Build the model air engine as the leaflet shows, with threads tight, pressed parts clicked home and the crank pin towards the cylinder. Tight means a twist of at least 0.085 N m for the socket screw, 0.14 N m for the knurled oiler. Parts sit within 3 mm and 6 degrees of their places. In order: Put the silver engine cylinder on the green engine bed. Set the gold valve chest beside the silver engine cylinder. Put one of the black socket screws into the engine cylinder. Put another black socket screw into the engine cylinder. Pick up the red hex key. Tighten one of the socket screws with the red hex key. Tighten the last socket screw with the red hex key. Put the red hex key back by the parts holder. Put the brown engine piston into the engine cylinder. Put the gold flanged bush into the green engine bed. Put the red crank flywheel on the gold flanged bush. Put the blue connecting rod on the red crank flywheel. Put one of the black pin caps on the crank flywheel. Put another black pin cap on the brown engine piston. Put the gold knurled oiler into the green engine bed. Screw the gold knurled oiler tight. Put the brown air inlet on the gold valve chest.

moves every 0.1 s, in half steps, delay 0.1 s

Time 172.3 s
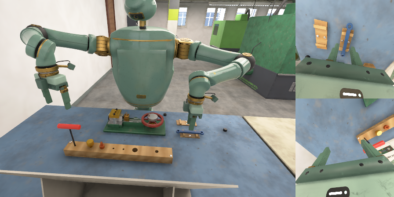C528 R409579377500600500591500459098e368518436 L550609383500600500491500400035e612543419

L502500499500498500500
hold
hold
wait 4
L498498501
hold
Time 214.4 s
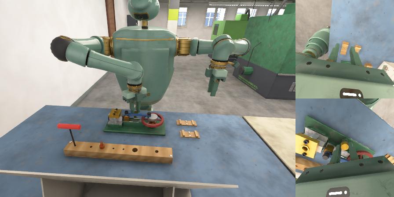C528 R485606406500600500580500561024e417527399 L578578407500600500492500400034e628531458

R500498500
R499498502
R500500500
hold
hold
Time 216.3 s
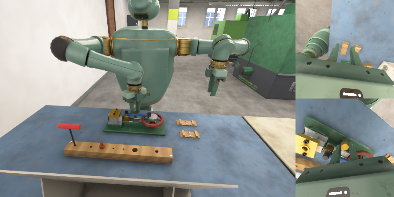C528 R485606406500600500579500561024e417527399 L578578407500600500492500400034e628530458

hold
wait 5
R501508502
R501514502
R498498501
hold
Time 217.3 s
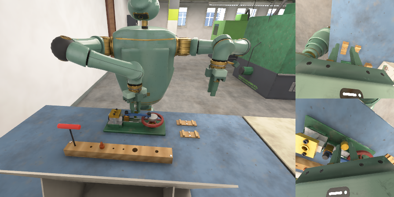C528 R485606406500600499580501561024e417527399 L578578408500600500492500400034e628530458

hold
R501500502
hold
hold
R500496500
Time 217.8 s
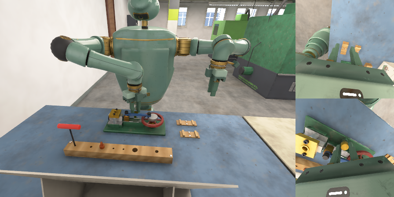C528 R485606406500600500580500561024e417527399 L578578407500600500492500400034e628531458

R500492500
R498494501496500495500
R498498501494500487500
R498500501494500485500
R499500502496500485500
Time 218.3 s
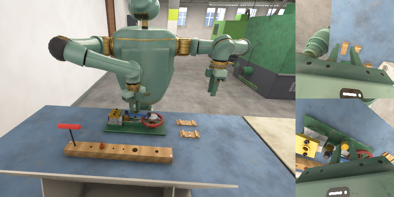C528 R485606406506600497579497561024e414527400 L578578407500600500492500400034e628530458

R501500502497498490500
hold
hold
hold
R501500502
R502502501
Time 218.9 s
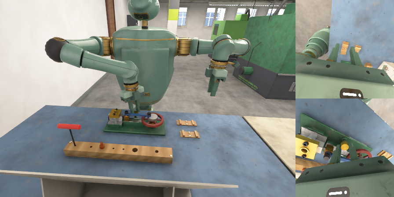C528 R485606406511599496579494561024e410529401 L578578407500600500492500400034e628530458

R502506501
R500510500
R498510501
R501496502
hold
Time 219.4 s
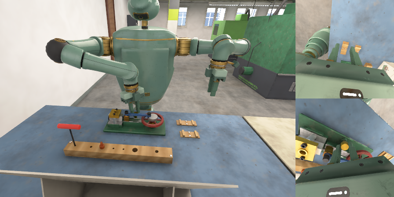C528 R485607406511599495579494561024e411529400 L577578408500600500492500400034e628530458

hold
hold
hold
hold
R500500500500506500500
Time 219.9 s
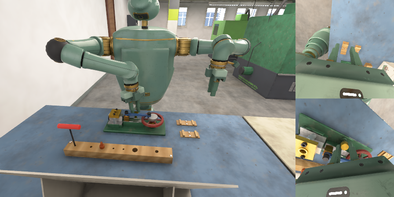C528 R485607406511599495579494561024e411529400 L578578407500600500492500400034e628530458

R500500500500520500500
R500500500500532500500
R500502500499538498500
R500502500499538498500
R500502500500538500500
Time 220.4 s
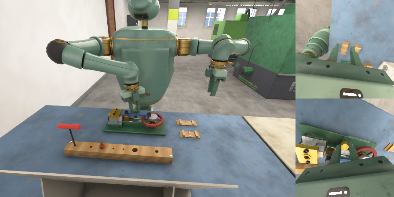C528 R485607406510599493591494541024e411530400 L578578407500600500492500400034e628530458

R500500500500538500500
R500500500498538501500
R500500500498538501500
R500500500500538500500
R501500498499538498500
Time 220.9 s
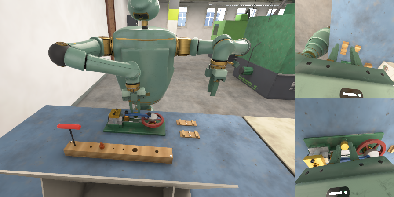C528 R485607406506599490600494507024e413533400 L578578408500600500492500400034e628530458

R501500498499536498500
R501502498499536498500
R501502498499538498500
R501500498499538498500
R501500498499538498500
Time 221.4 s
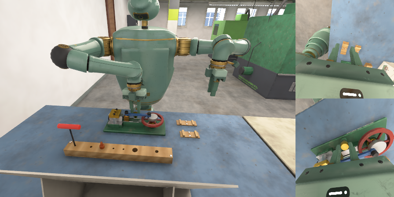C528 R485607406503599488596494473024e414535399 L578578408500600500492500400034e628530458

R501500498498538501500
R501502498498538501500
R501500498499538498500
R501500498499538498500
R501502498499536498500
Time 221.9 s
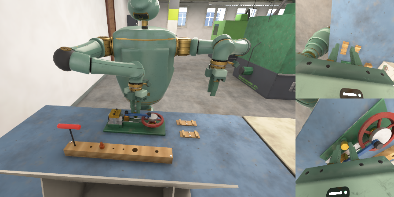C528 R485607406498599488581494441024e417537399 L578578408500600500492500400034e628530458

R501500498498536499500
R501500498498532499500
R501500498499518498500
hold
hold
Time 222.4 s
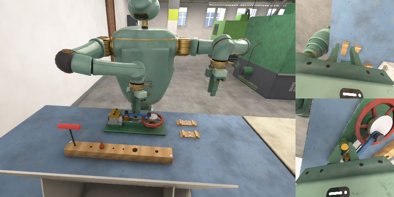C528 R485607406495599489564494423024e418539398 L578578408500600500492500400034e628530458

R500500500500500500500
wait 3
R500500500500500500515
R500500500500500500509
hold
hold
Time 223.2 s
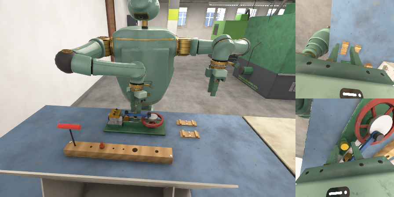C528 R485607406495599489563495423034e418539398 L578578407500600500492500400034e628531458

R501498502502498499500
R500500500513500494500
R499504498522500490500
R498508499517500493500
R500506500
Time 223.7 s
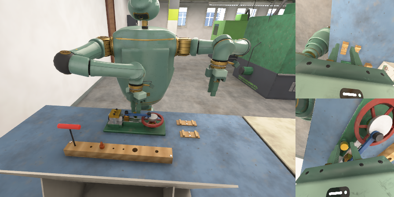C528 R485608406499600498563499423033e415541399 L578578407500600500492500400034e628530458

hold
hold
R498500501500500500482
hold
hold
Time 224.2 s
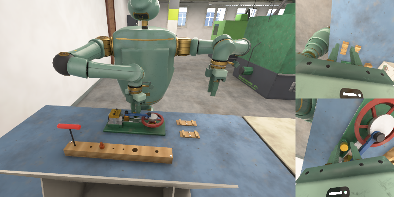C528 R485609406500600500564500423031e414542400 L578578407500600500492500400034e628530458

hold
hold
hold
R500500500498524499500
R500500500498550499500
R500500500500582500500
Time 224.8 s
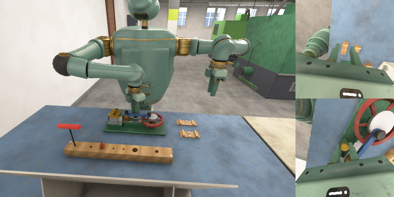C528 R485609406500600500554500416024e414543400 L578578407500600500492500400034e628530458

R499500498500604500500
R501500498498616501500
R501500498498618501500e498542509
R501500498498618499500
R501500498498618499500
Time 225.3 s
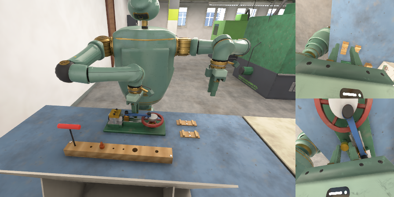C528 R485609406499600501461500408024e413551401 L578578408500600500492500400034e628530458

R501500498498618499500
R501500498498618499500e500526508
R501500498500618500500e501510502
R501500498500616500500e500504500
R501500498498616501500e500502500
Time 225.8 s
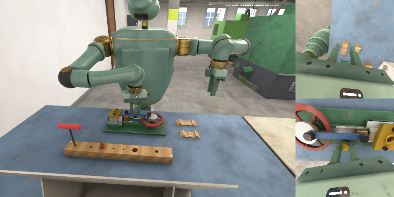C528 R485609406500600501400500491024e413559403 L578578408500600500492500400034e628530458

R499500498498618501500e500500500
R501500498498618501500e500500500
R501500498498618501500e502500499
R499500498498618501500e500500500
R499502498500612500500
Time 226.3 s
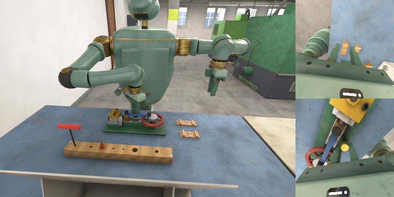C528 R485609406500600500445500584024e413559404 L577578408500600500492500400034e628530458

R499500498500584500500
R499500498498554501500
R499500498500526500500
R499500498500508500515
R499500498498500501507
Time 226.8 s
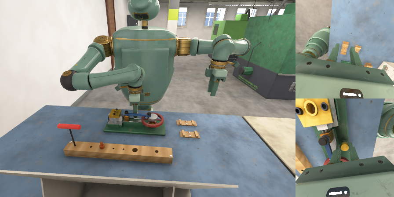C528 R485609406500600500498500600025e413563405 L578578408500600500492500400034e628530458

R500500500
hold
hold
hold
R500500500
